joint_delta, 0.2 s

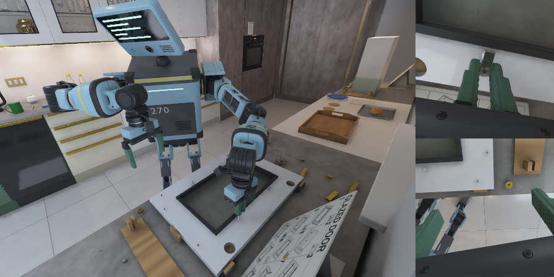R joints 120 19 -90 89 -82 90 -157, 504 -45 262, 4 4 -100, 74 -68 0, 110. L joints 91 26 -70 57 -110 90 64, 630 254 89, 0 0 -100, -60 80 0, 14. Torso joints 458. Base. Camera 1066 128 610, -88 6 -47, 10 99 -5

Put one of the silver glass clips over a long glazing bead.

L501494499494498499506495 B500500500
